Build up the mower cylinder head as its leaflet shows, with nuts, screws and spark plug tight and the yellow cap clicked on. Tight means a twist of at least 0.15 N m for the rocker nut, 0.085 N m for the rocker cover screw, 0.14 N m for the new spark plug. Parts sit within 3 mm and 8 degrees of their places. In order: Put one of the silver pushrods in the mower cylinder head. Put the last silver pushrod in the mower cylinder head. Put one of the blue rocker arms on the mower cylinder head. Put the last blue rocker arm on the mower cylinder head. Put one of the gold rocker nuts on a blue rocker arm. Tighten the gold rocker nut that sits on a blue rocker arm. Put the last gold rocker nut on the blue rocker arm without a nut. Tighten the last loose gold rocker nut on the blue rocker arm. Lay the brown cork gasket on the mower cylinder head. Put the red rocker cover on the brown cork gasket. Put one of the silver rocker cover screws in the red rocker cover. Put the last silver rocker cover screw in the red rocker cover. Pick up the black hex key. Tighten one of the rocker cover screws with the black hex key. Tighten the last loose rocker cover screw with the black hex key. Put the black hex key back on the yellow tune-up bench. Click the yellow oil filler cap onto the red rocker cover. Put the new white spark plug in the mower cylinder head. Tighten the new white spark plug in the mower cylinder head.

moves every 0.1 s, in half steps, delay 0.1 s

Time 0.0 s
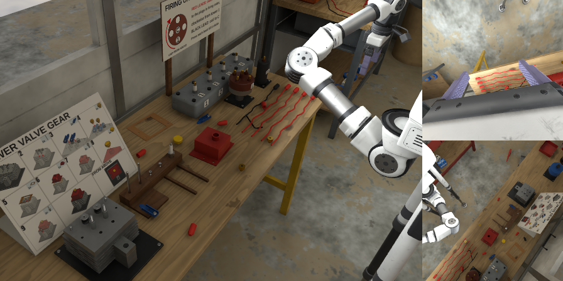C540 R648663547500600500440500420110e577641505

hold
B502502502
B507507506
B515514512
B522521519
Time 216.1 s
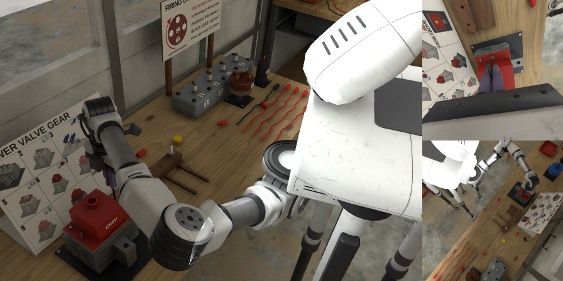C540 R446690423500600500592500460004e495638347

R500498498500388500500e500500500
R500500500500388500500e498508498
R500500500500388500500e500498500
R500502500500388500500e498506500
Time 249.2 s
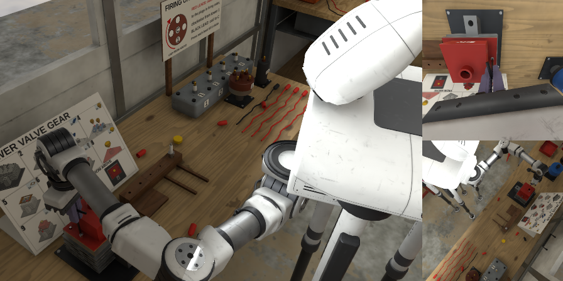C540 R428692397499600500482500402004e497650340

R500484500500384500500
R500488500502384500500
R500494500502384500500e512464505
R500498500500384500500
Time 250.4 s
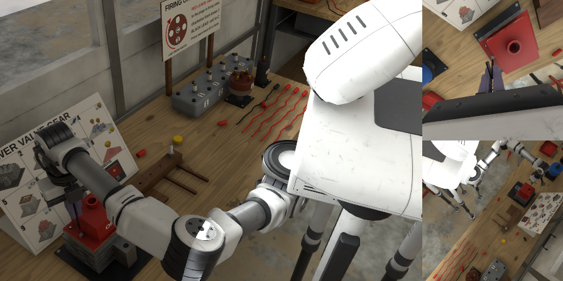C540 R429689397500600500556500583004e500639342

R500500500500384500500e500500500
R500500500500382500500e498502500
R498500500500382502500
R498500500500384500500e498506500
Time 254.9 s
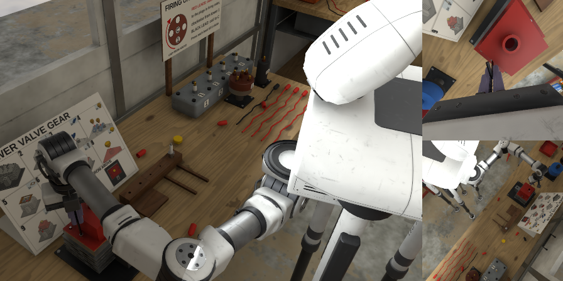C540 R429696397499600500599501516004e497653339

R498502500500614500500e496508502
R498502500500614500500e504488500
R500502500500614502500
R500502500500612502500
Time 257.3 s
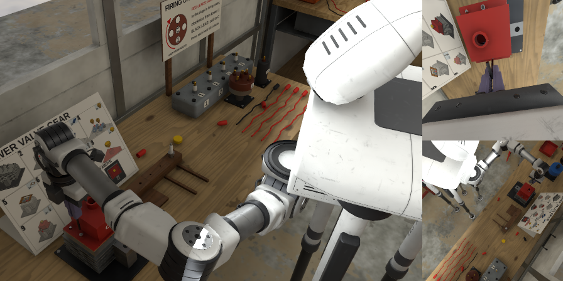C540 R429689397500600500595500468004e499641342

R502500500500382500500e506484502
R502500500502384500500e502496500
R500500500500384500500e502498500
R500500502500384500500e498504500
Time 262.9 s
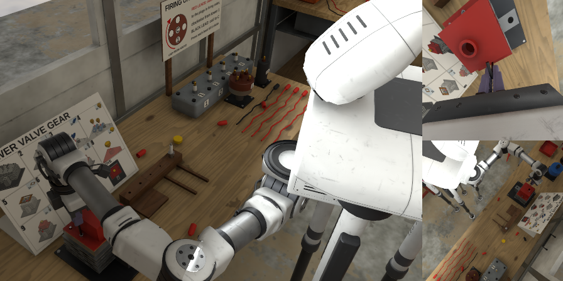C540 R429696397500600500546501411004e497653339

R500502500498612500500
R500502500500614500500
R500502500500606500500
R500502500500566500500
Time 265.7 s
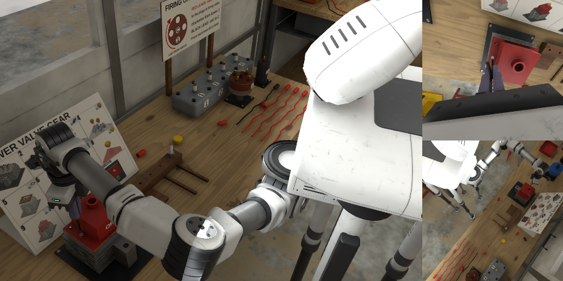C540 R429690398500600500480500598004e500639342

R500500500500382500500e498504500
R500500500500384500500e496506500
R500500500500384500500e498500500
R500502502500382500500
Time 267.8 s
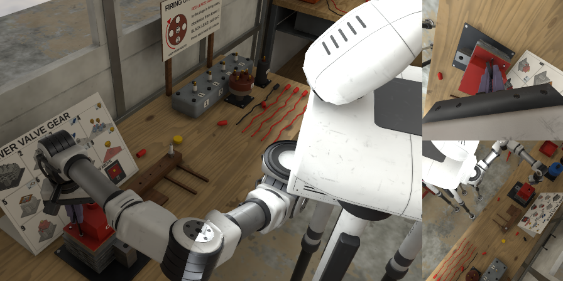C540 R429695398500600500401500486004e500641342

hold
hold
R500502500502522500500
R500502498502550500500
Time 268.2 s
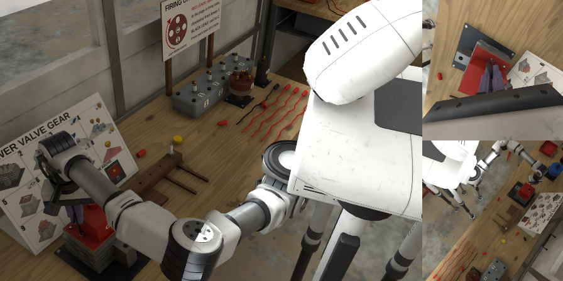C540 R429696398500600500401500488004e499641341

R500502498500580500500
R500502498500602500500
R500502498500612500500
R500502498500614500500
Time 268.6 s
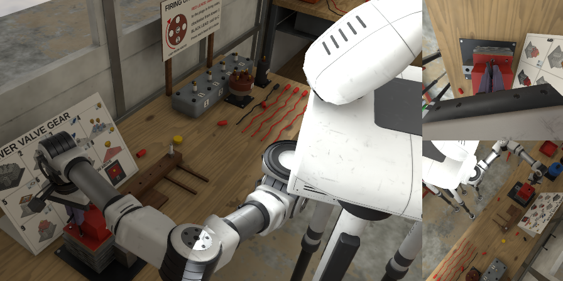C540 R429696398500600500413500549004e498646340

R500502498500614500500e492532496
R500502498500612500500
R500502500500612500500
R500502500500614500500
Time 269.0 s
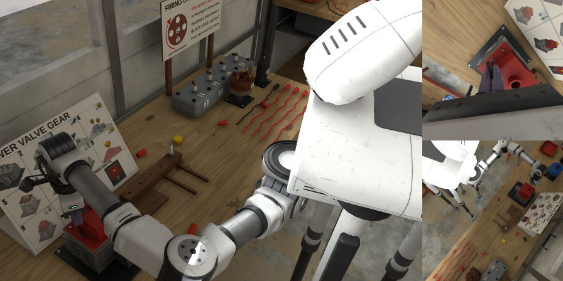C540 R429696398500600500490500599004e497652339

R500502500500614500500
R500502500500614500500e500498500
R498504500500614500500
R498504500500614500500
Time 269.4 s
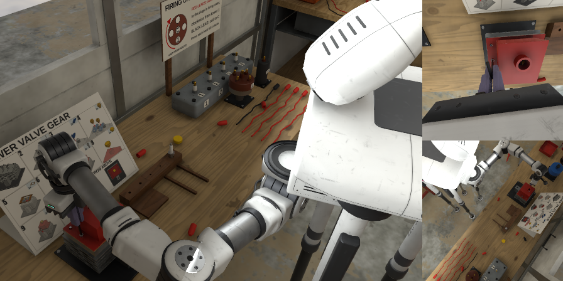C540 R429696397500600500561500580004e496653339

R498504500500614500500
R498502500500614500500e504488500
R498502500500612500500e508480499
R498502500500612502500
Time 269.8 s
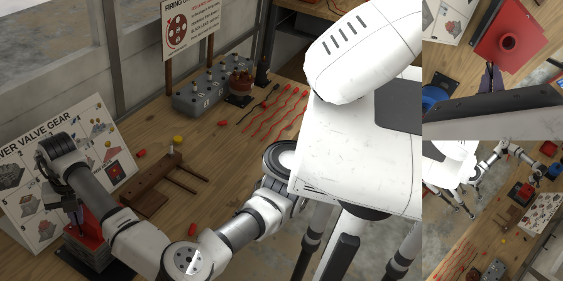C540 R429696397500600500600500506004e496653340

R498502500500614500500
R498502500500614500500e502494500
R498502500500614500500
R500502500500614502500
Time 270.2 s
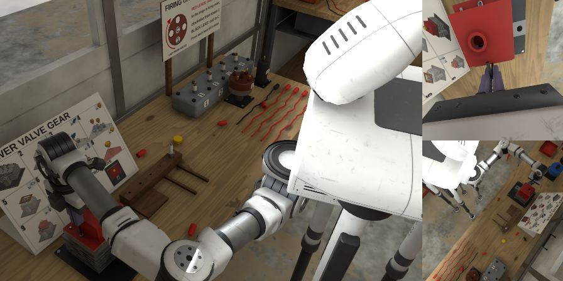C540 R429696397500600500571500429004e496653340

R500502500500614500500
R498502500500614500500e502492500
R500502500500614500500e504484500
R500502500500606502500
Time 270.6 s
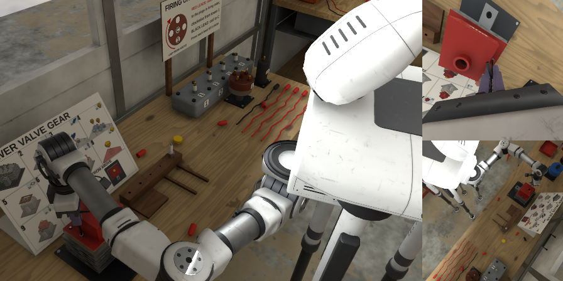C540 R429696397500600501493501400004e496653340

R500502500500566500500
hold
R500502500500504500500
hold
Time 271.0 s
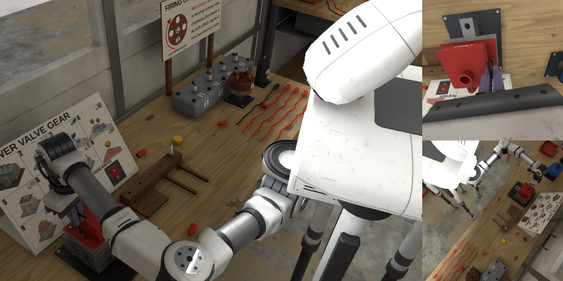C540 R429696398500600501454501411004e496654339

hold
R500502500500510500500
R500502500498520500500
R500502500498514500500
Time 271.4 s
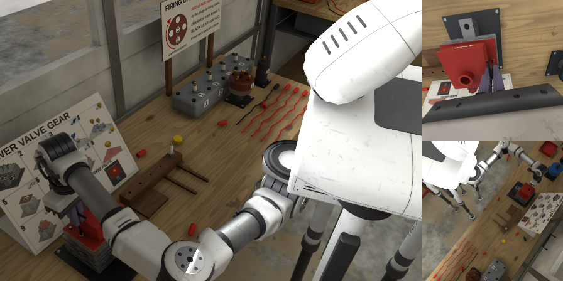C540 R429696398500600501449501414004e496655339

R500502500500504500500
hold
hold
R500494500500494500500
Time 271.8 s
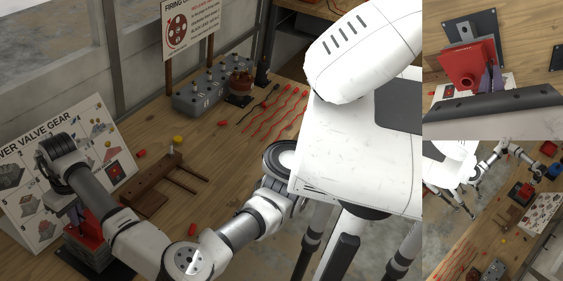C540 R429696398500600501445500416004e496655339

R500486500500482500500
R500478500500448500500
R500480500500412500500
R500484498500396500500
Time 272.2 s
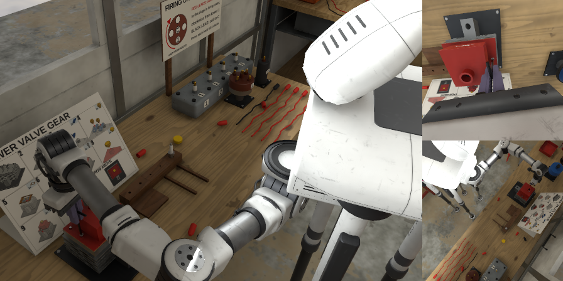C540 R429693398500600500470500405004e497651340

R500484498500396500500
R500486500500396500500
R500490502500396500500e508466506
R498498500500394500500e510466507
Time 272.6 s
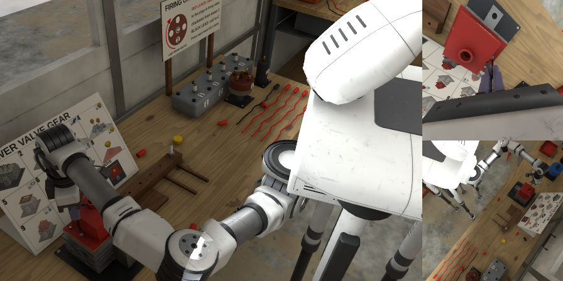C540 R429690397499600500547500412004e498645341

R500500500502394500500
R500500500502396500500
R500500500500396500500
R500502500500394500500e500498500
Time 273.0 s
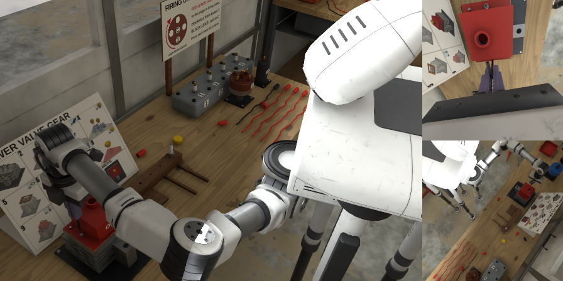C540 R429690397500600500596501471004e500639342

R500500500500394500500
R500500500500394500500e500504498
R500498500500394500500e500506498
R500500500500396500500
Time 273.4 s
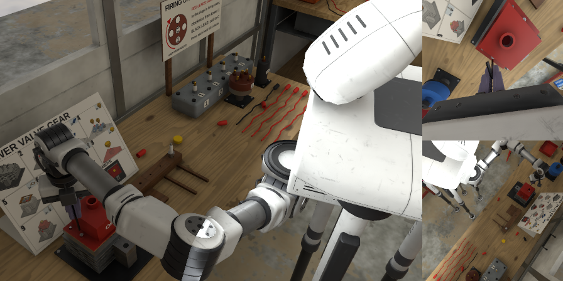C540 R429690397500600500588500548004e500640342

R500500498500402500500e500504498
R500498500500438500500e496518494
R500500500500478500500
hold
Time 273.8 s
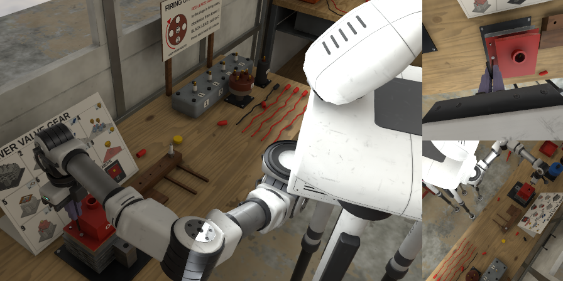C540 R429690397500600500548500588004e499641342

hold
R500512500
R500524500
R500522500
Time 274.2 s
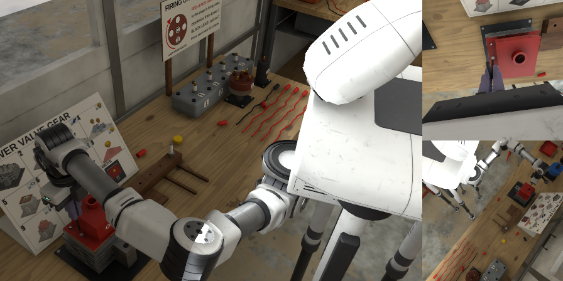C540 R429692397500600500548500588004e499642341

R500514500
R500508500
R500506500
R500504502
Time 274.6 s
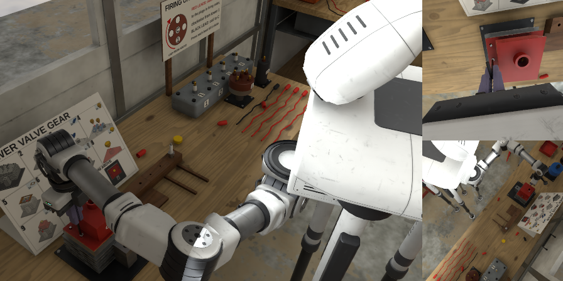C540 R429695397500600499548500588004e499643341

R500504502
R500506502
R500508500
hold
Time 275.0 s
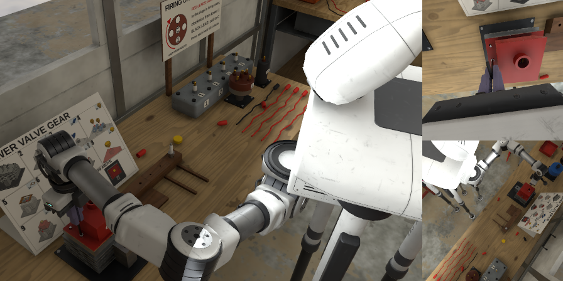C540 R429696398500600499548500588004e499643341

hold
hold
R500502500500514502500
R498502500500528502500
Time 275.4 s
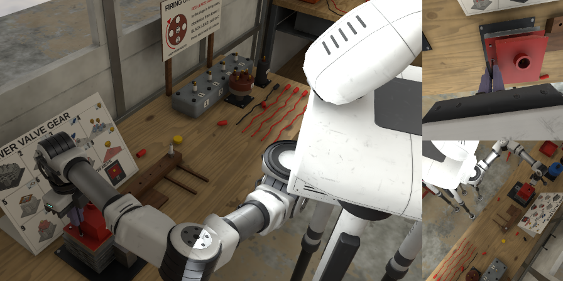C540 R429696398500600499549500587004e499644341

R498502500500534500500
R498502502500534500500
R498502502500536502500
R500502500502536502500
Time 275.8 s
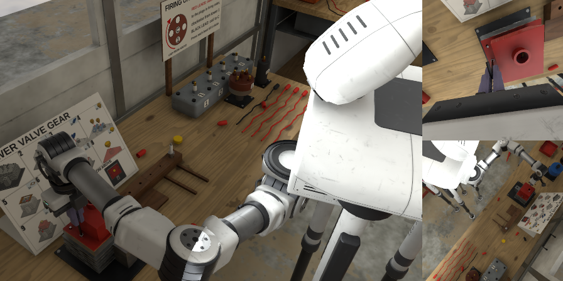C540 R429696398500600499569500573004e498645341

R498502500502536500500
R498502502500534500500
R500502502500526500500
R500500500500500500500
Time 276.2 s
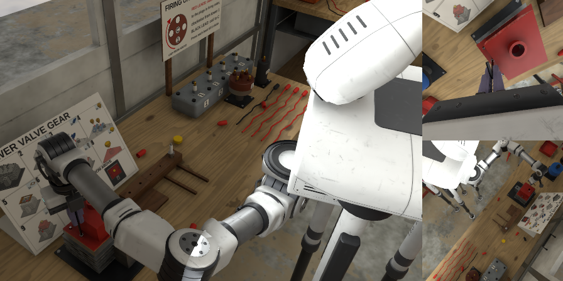C540 R429696397500600500585500552004e498647340

hold
hold
hold
hold
R500500500500504500500
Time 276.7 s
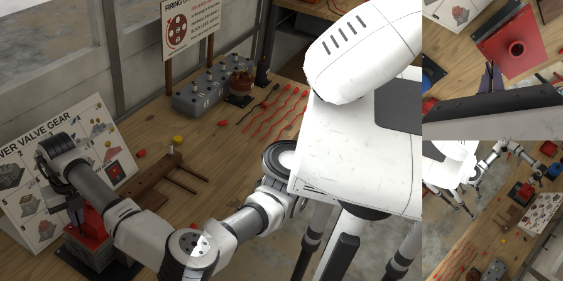C540 R429696397500600500583500555004e498647340

R500500500500520500500
R500500500500534502500
R500500500500526502500
hold
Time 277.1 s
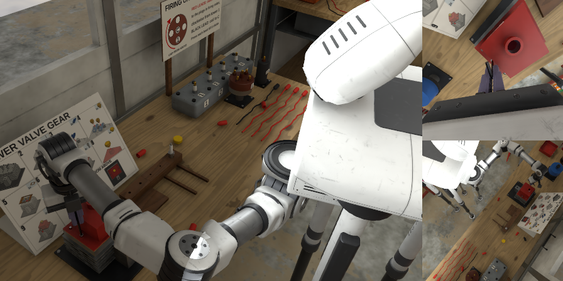C540 R429696397500600500591500541004e498648340

hold
R500500500500494500500
R498498500500486500500
R498486500
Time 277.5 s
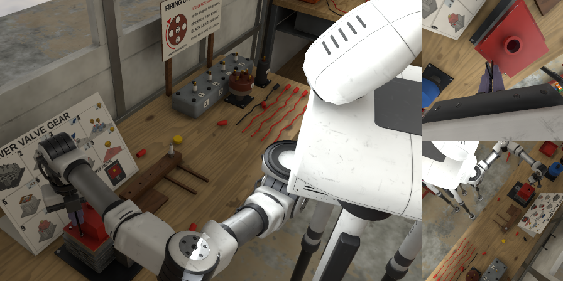C540 R429696397500600500589500545004e498648340

R498468502
R500440502
R500420504500498500500
R501416508500496500500
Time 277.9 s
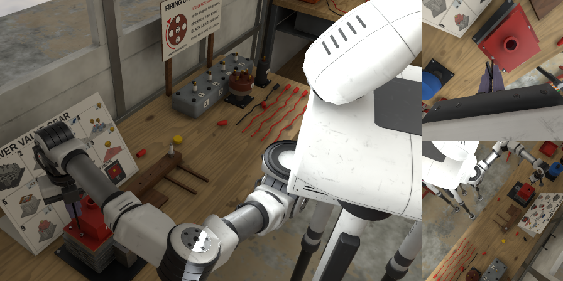C540 R429684398499600500589500547004e498642342

R505426516500492500500
R516444539498476500500
R528460566498460500500
R535478584500448500500
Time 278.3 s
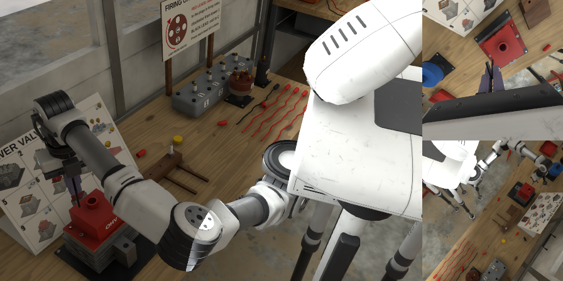C540 R432672406499600499579501561004e498633348

R536488592502442500500e476488533
R536494592502442500500e470498534
R536498592500442498500e466504538
R538498593500440498500e467498542
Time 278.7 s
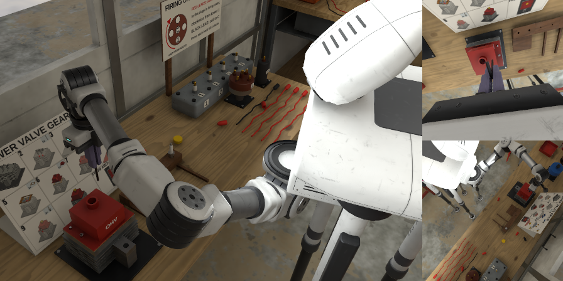C540 R440670426500600499546501589004e492631355

R540500595500440500500e465502546
R540502595500440500500e469498548
R540506595502440500500e465504554
R540508593502440500500e466502556
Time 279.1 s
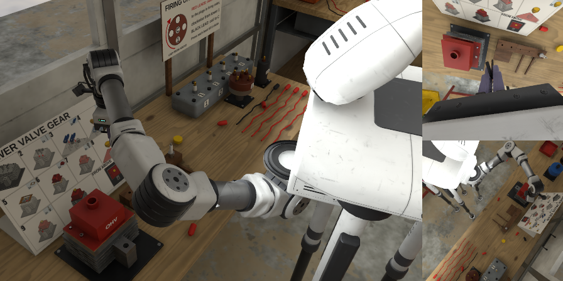C540 R449670447500600499503501600004e484631366

R537512588500442500500e466508558
R529522574500454500500e471510552
R521538555500466500500e482508535
R510558529502480500500e487516513
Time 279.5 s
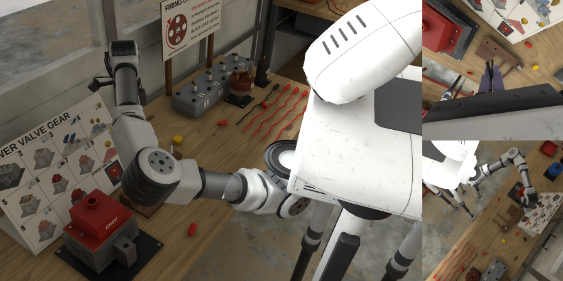C540 R455675463500600499468501595004e478632377

R503578508e486532495
R502604500
R502620500
R500616504
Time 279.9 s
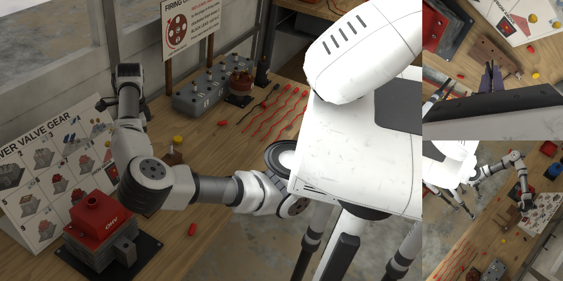C540 R456700465501600500465500594004e475641376

R498598504
R498570502
R500542500
R502518500
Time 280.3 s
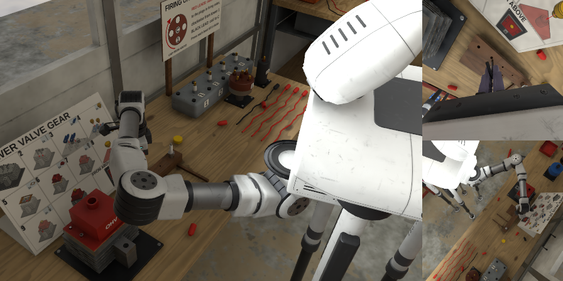C540 R456713465500600500465500594004e473648376

R500504500
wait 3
R500502498
R500506496
R502510496
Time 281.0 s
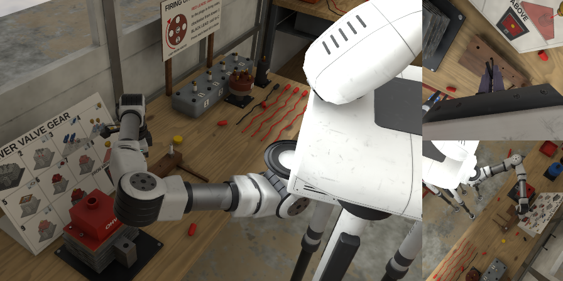C540 R456714465500600500465500594004e473648376

R502510498
R500510498
R498508498
R500508498
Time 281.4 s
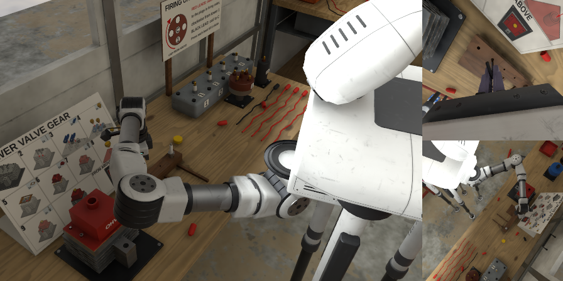C540 R456716464500600500465500594004e473649375

R500506500
R500506500
R500506500
R500506498
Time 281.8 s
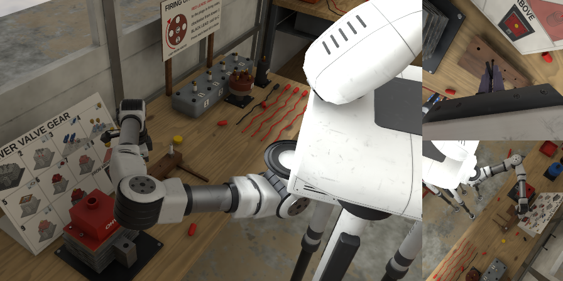C540 R456718464500600500465500594004e472650375

hold
R500502500
hold
hold
hold
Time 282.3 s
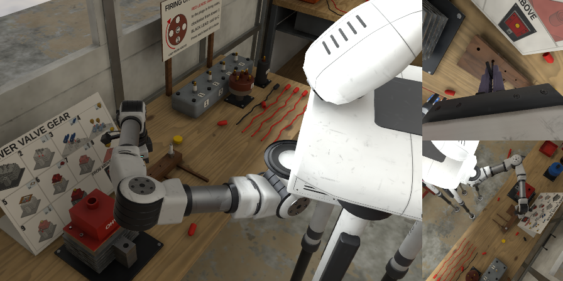C540 R456718464500600500465500594004e472650375

R500514500
R500528500
R500528500
R500520500
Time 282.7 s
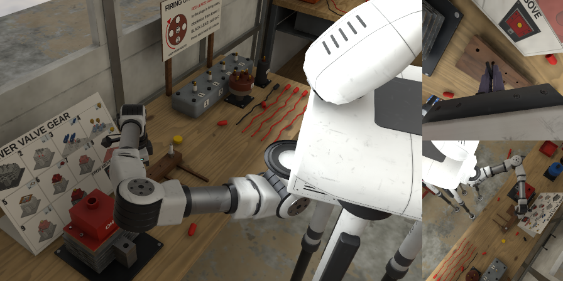C540 R456723464500600500465500594004e472652375

R500512500
hold
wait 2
R500500498500500500518
hold
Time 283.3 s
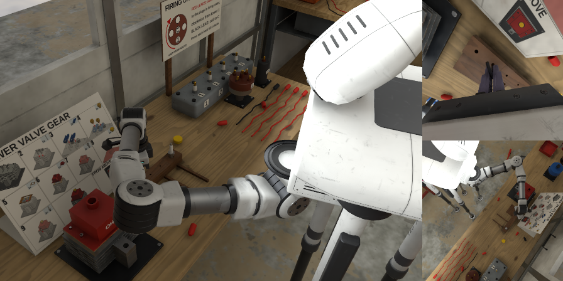C540 R456724464500600500465500594004e472653375

hold
R500500500
hold
hold
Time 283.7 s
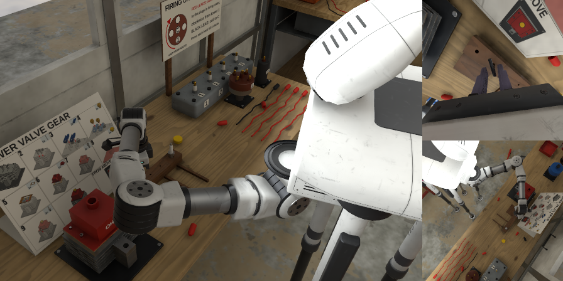C540 R456724464500600500465500594022e472653375

hold
hold
R500484500
R500466500
R498446498
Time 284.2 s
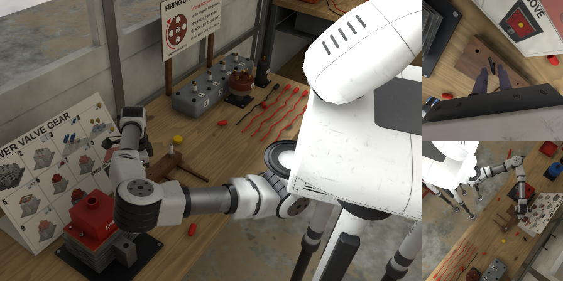C540 R456721464500600500465500594022e472651375

R498436498498504502500e508474499
R499446492495518512500
R501464486495536522500
R499484480496556534500
